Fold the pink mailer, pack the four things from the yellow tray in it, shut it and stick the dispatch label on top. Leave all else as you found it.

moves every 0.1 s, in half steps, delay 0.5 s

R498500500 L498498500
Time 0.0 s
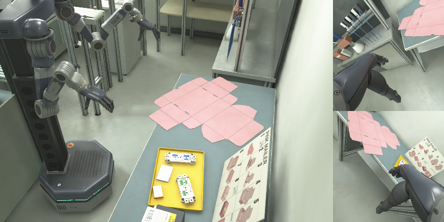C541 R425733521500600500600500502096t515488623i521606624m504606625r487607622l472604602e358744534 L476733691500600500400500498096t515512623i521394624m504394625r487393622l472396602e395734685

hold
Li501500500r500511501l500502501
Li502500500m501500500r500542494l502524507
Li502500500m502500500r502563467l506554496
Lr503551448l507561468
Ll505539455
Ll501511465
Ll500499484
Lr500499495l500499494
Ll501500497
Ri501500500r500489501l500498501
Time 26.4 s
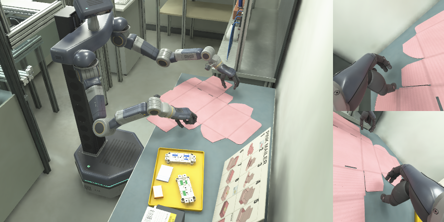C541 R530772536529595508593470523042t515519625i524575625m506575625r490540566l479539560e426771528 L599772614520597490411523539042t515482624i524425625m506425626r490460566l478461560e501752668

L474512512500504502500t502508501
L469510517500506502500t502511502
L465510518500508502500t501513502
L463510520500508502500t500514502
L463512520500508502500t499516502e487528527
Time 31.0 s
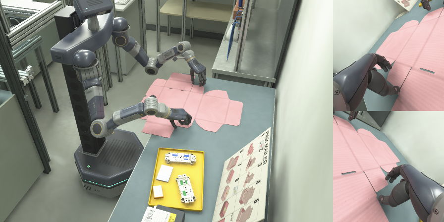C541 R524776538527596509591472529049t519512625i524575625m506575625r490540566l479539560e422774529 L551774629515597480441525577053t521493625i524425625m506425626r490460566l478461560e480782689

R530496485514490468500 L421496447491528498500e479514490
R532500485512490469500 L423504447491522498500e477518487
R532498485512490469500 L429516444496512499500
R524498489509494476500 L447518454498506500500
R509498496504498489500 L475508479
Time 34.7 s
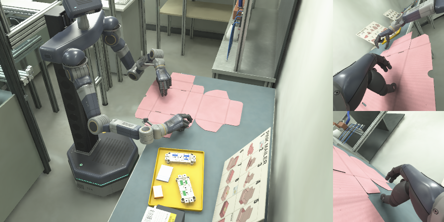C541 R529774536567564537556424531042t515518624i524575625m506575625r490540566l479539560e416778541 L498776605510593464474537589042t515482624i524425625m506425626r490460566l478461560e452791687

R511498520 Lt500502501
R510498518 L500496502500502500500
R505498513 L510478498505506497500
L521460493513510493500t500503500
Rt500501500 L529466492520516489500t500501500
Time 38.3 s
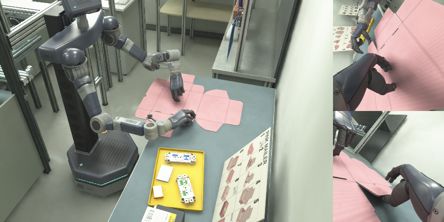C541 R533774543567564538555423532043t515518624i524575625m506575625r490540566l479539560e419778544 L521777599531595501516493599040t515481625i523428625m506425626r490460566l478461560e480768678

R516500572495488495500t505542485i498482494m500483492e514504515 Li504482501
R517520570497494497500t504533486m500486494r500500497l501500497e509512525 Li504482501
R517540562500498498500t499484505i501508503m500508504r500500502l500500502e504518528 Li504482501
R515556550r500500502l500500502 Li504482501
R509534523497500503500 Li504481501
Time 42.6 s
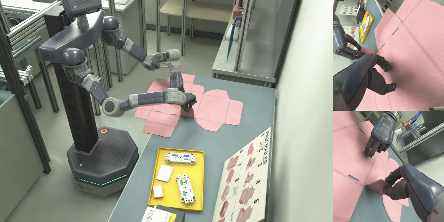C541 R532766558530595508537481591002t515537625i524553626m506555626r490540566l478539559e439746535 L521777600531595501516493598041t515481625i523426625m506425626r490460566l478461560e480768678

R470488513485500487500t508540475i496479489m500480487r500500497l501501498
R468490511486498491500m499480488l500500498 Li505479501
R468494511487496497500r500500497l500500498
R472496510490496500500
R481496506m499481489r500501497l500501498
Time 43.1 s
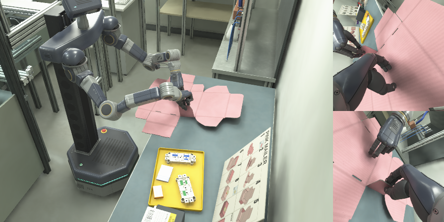C541 R529764559536593497535489593000t514541623i523552625m505553624r490540563l479539557e435749533 L521777600531595501516493598041t515481625i523426625m506425626r490460566l478461560e480768678

Li504479500
R494498501501500504500
Rr500501498l500501498 Li504478500
hold
R493498504
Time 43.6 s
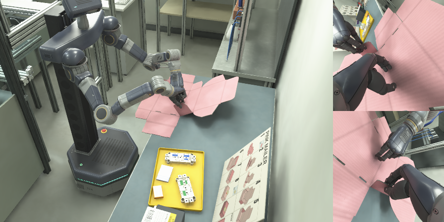C541 R522763562543589486533499594000t514541624i522552625m505552624r490540559l479540554e429753530 L521777600531595501516494598041t515481625i524425625m506425626r490460566l478461560e480768678

R480502512493506506500r499502499
R464506522485514507500e489494488
R459514527489520506500e483504489
R460522525499524504500m499482490e476520495
R462530525508526500500 Li504478500
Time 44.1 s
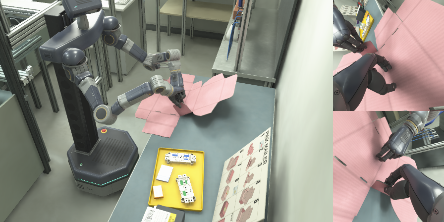C541 R521763562543589486533499594000t514541624i522552625m506552624r490541556l478542551e429753529 L521777600531595501516494598041t515481625i524425625m506425626r490460566l478461560e480768678

R466536522512524499500
R478538513510516500500t511541475m499483491
R489540504 Li504478500
R496542499
R500542498 L500530498
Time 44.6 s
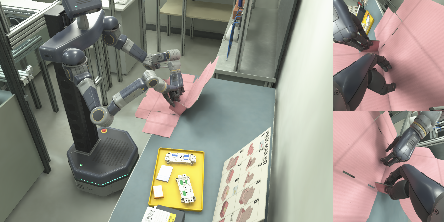C541 R513766567538589474548505588000t512541624i522552625m505552623r490543556l478542551e425754528 L521777600531595501516493599041t515481625i524425625m506425626r490460566l478461560e480768678

R501540496t509540475i496479489m497482490 L494508501
L489484504i505480500
L490482502i504488500
Li499510501
Li497518500
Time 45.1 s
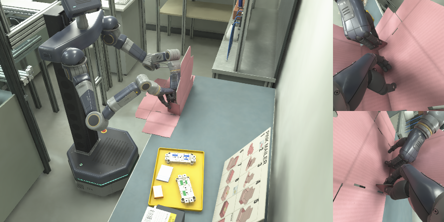C541 R508772570539589475556498583000t513541624i522552625m507552623r490543556l478542551e418764529 L521777600531595502516493599042t515481625i523424625m506425626r490460566l478461560e480768678

Li496518499
Li498510499
hold
L503502497
hold
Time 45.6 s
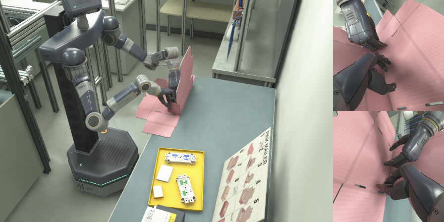C541 R508772570539589475556498583000t512541623i523551625m507552623r490543556l478542551e417764529 L519774601531595505516490598048t515481625i527411627m506425626r490460566l478461560e481766678

L503502497
hold
hold
hold
L498454500t500492500i500509500m500509500
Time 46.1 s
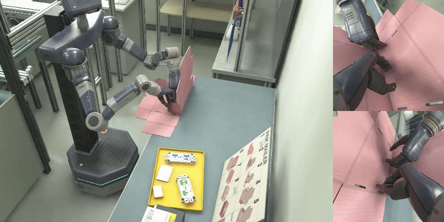C541 R508772570539589475556498583000t512540623i523551625m507552623r490543556l478542551e417764529 L519774601531595505516490598041t515481625i524425626m506425626r490460566l478461560e481766678

R503538495 L498412498498500502500t500488500i500513500m500512500e532446487
L508412488492496512500t500488500i500513500m500513500
L522432479484494522500t500490500i500509500m500508500
L529452475479492527500t501488496i499506498m500506497r500500499l501500499
L531466473478492529500t500497500i500504500m500504500r500500501l501500500
L535472472478492529500t501492497i499505498m500505498r500500499
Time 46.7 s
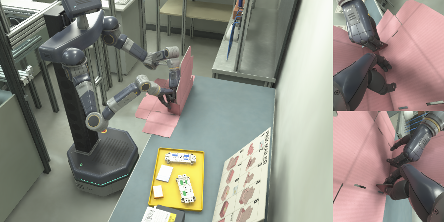C541 R508772570539589475556498583000t512540623i523551625m507552623r490543556l478542551e417764529 L519771601531595505515490598038t515480625i524427626m506427626r490460566l478461560e482764677

L530476479479492525500t502481492i498511496m500510496r500499498l500499498
L507502521481494508500t504468484i497517493m499515492r500500497l500500497
L483530565484494491500t503478489i498511495m499510495r500500497
L481542590481494488500t502489495i498508497m499504498r500500497l501500498
L492540594480496492500t499512504i500496502m501494504r500500502l500500503
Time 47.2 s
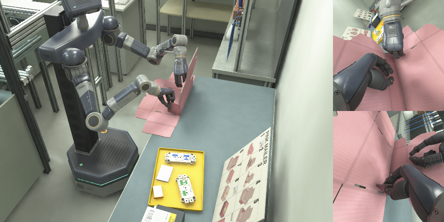C541 R509772570539589475556498583000t512540623i523551625m507552623r490543556l478542551e417764529 L523753595511599492511507599005t516462623i523442625m506442624r490460566l479461559e487752671

L510536594477500499500i501496502m501493504r500500502
L526532593474500504500
L532530593473500506500m500498501r500500502
L535528595473500506500
L536528592471500506500t500500501i499500500
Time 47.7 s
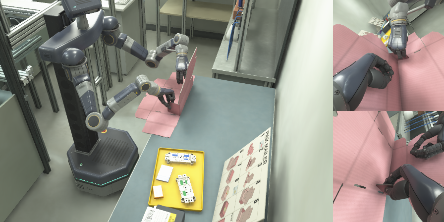C541 R509772570539589475556498583000t512540623i523551625m507551623r490543556l478542551e417764529 L523755606509596472504528596000t516453620i523446624m505449622r490460562l479461556e480768682

L539528588471500506500
L555528566471500506500
L572524540471500506500
L579522504475500505500
L576518473478500503500
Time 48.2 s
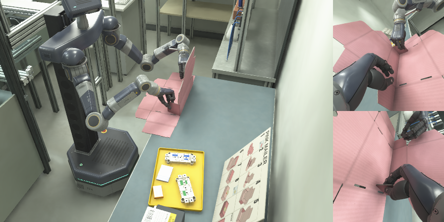C541 R509772570539589475556498583000t512540623i523551625m507551623r490543556l478542551e417764529 L530762629507587450503550587006t515464624i524443626m506443626r490460566l479461559e472777691

L546516439486500501500
L509512418
L477508450501492496500e464546487
L457502499500484492500
R501532496499500506500 L451500519499476488500
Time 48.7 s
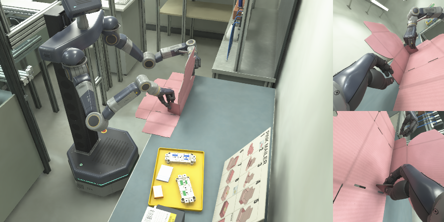C541 R509772570539589475556498583000t512540623i523551625m507551622r490543556l478542551e417764529 L548768642501568426499574568006t515464625i523443626m506443626r490460566l479461559e479769693

R502526498499500504500 L455498512501472485500
R502520498500500502500 L456498503503470485500i501501500
R500514498 L455496500503470485500
R500514498500500502500 L451496490507472484500
L449494480513474485500
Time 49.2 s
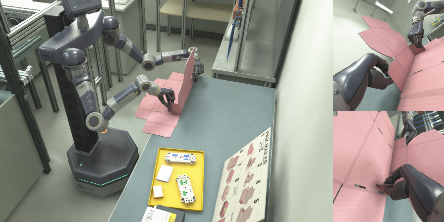C541 R509772570539589475556498583000t512540623i523551625m507551622r490543556l478542551e418764529 L545769633510564424498577564006t515463625i523443626m506443626r490460566l479461559e468781690

R500514498 L449492470515474486500
L453494463515474486500i500499500
L460496456517474486500
L466496448517474486500i500497500
L472498438518476488500i501494501
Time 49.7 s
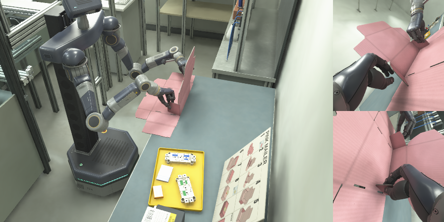C541 R509772570540588475556498582000t513540624i523551625m507551623r490543556l478542551e417765529 L535769633538563432491575565005t515463625i524444626m506443626r490460566l479461559e450792688

L482498436518476488500i502493502
R500510500 L494498442514480489500i502494502
R500506500 L506498452510486490500i501496501
R500502500 L511500457510488492500i500499500
R500498500 L510502463509490494500i499501500
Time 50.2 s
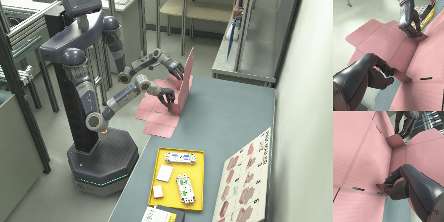C541 R509772570541588475557498582000t513540624i523551625m507551623r490543556l478542551e417765529 L525767625561566456482566573003t515464625i523448624m506443626r490460566l479461559e434798685

L498502500500500500500i499502500m501499500
L487500546491512506500i500502500
L489500570486520511500
L496500568482524512500
R498512502501500504500 L501500543487516507500
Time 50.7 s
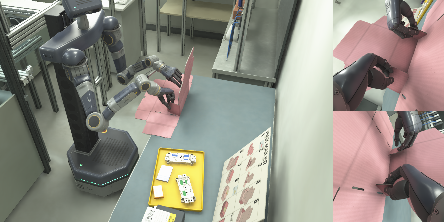C541 R509771570540588475557498582000t513540624i523551625m507551623r490543556l478542551e417764529 L524766611573564475475559577006t515464625i524440626m506444625r490460566l479461559e436797681

R498524500501498506500
R500532498499498506500e496504501 L498500502500502502500
R502538498500500508500 Lm499500500
R502540498 L502502500500500500500
hold
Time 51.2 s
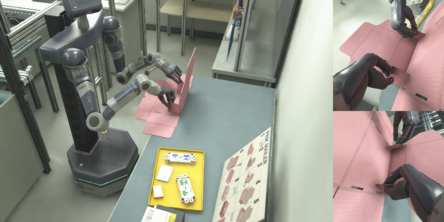C541 R509771570540588475557498582000t513540624i523551625m507552623r490543556l478542551e418764529 L523767620566565463479563574006t515464625i524443626m507443625r490460566l479461559e432798685

R501538496
hold
L500496500t500503500i500497500m500497500
L488468509500498500500t500511500i500489500m500489500
L470440523498496502500t500518500i500482500m500483500
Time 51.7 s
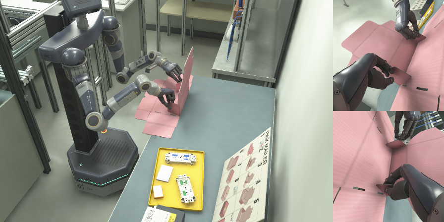C541 R509772570539589475556498583000t512540624i523551625m507551622r490543556l478542551e418764529 L523766622564565460481565574006t515464625i524443626m506443625r490460566l479461559e433798685

L452456541492502510500
L438494556485508516500
L434518565481512518500
L437524567482512520500
L443530570482512520500
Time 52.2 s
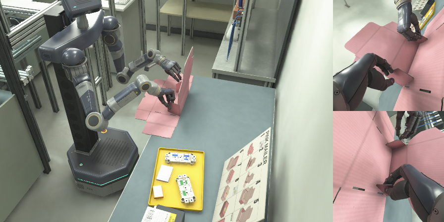C541 R509772570539589475556498583000t512540624i523551625m507551622r490543556l478542551e418764529 L520762623565565460480565573018t515470625i524437626m506436625r490460566l479461559e433798685

L448536573482514520500
L452540574481514518500
L458546570483512518500
L471568547488508513500
L488584519
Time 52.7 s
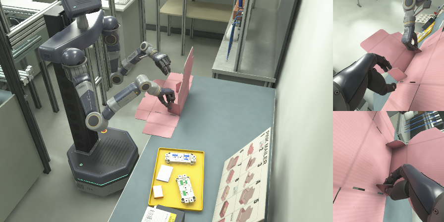C541 R509772570539589475556498583000t512540624i523551625m507551622r490543556l478542551e418764529 L503761640551567446475572565042t515482625i524425626m506425625r490460566l479461559e421799686

L502560483498502502500
L511524455
L512506442
L512498442
L508472463
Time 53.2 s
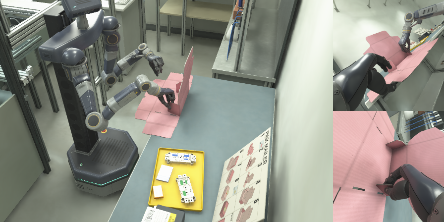C541 R509772570539589475556498583000t512540624i523551625m507551622r490543556l478542551e418764529 L491778656536564432471577557042t515482625i524425626m506425625r490460566l479461559e405798680

L505442485502502498500
L502432483503508495500
L497438468505512493500t500499500
L494448454504514491500
L492458442502514489500t501497499
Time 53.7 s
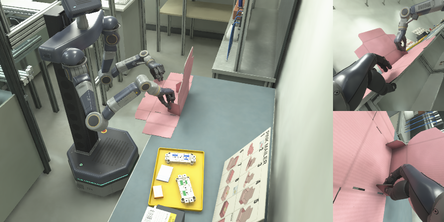C541 R509772570539589475556498583000t512540624i523551625m507551622r490543556l478542551e418764529 L493780644535564432471577557042t515482625i524425626m506425625r490460566l479461559e402797681

L488476435502512489500
L485494430502510491500t501496499
L485512430501508494500
L486530435
L490546445
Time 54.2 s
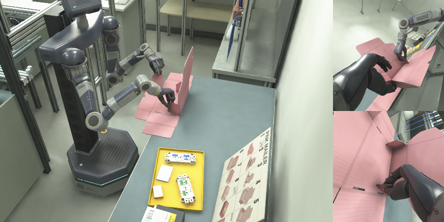C541 R509772570539589475556498583000t512540624i523551625m507551622r490543556l478542551e418764529 L491763636533564431481576562044t515484625i524425626m506425625r490460566l479461559e414799684

L489552457
L467524489
L442488517500502502500t500500501
L436482499501506506500t500501501
L444496459503510512500
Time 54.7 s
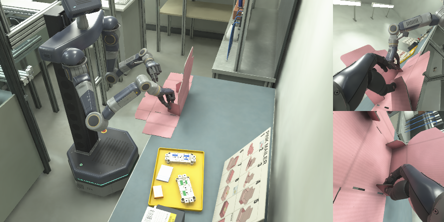C541 R509772570539589475556498583000t512540624i523551625m507551622r490543556l478542551e418764529 L486767617532563429490577564040t515480624i524425626m506425625r490460566l479461559e411799686

L454508430503512516500t500502500
L461514423503512516500
L472536436503510514500
L486558456500508510500
L518558470
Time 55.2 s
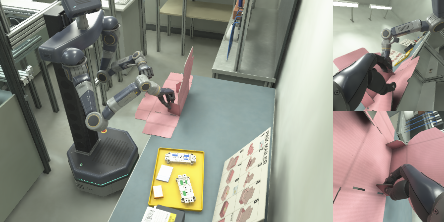C541 R509772570539588475556498583000t512540624i523551625m507551622r490543556l478542551e418764529 L474768614528564429490576564040t515480625i524425626m506425625r490460566l479461559e400797687

L549542479
L548504487
L529466492
L515450495
L518446496t498498500
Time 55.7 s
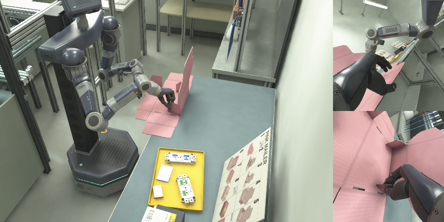C541 R509772570539589475556498583000t512540624i523551625m507551622r490543556l478542551e418764529 L466778598513568428488573567042t515482624i524425626m506425625r490460566l479461559e403797691

L525448495t497496500
L533450493
L539456492t496493499
L547464490t496493499e576492492
L553472489t496493499e572488493
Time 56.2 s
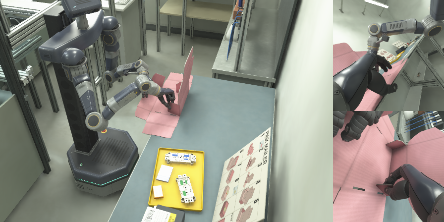C541 R509772570539588475556498583000t512540624i523551625m507551622r490543556l478542551e418764529 L473773595513568428487573567045t517485625i524425626m506425625r490460566l479461559e413799688

L551478489t495493499
L510472500t495493499
L468462515502502500500
L480460533511508502500t496494499
L518466547522516506500
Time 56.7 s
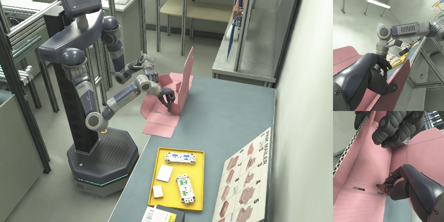C541 R509772570539589475556498583000t512540624i523551625m507551622r490543556l478542551e418764529 L482761593513568428488573567044t517484625i524425626m506425625r490460566l479461559e431798685

L540474555526520507500t501502500
L545482558526520507500t503504501
L545486558526522509500t503504501
L547488557526522509500
L546496560526520507500t501501500
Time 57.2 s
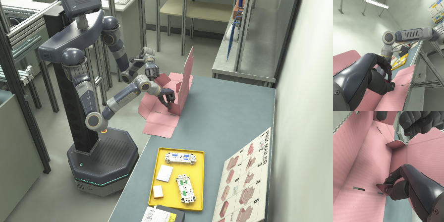C541 R509772570539589475556498583000t512540624i523551625m507551622r490543556l478542551e418764529 L483752599508574433491567573037t512477624i524425626m506425625r490460566l479461559e447794683

L542506563526520507500
L540516563526522507500e544450542
L539528559526520507500e535452558
L527556541517512504500e507480562
L512578518509506502500e480512547
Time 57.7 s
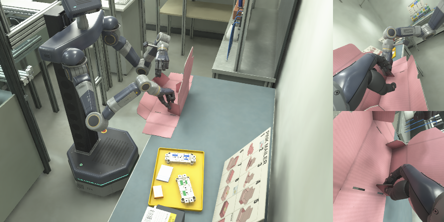C541 R509772570539589475556498583000t512540624i523551625m507551622r490543556l478542551e418764529 L494748614493587451502549587041t515481625i524425626m506425625r490460566l479461559e467782686

L505558503e478518523
L502522498
hold
hold
hold
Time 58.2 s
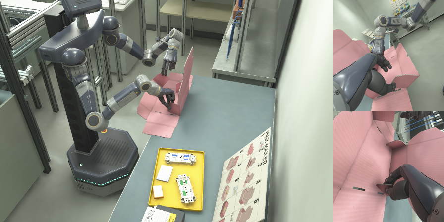C541 R509772570539589475556498583000t512540624i523551625m507551622r490543556l478542551e417764529 L502758630482594471515532594041t515481624i524425626m506425625r490460566l479461559e476771698

hold
Lt500495500i500506500m500505500
hold
Lt500495500i500506500m500505500
Lt500496500i500506500m500505500
Lt500496500i500506500m500505500
Lt500496500i500506500m500505500
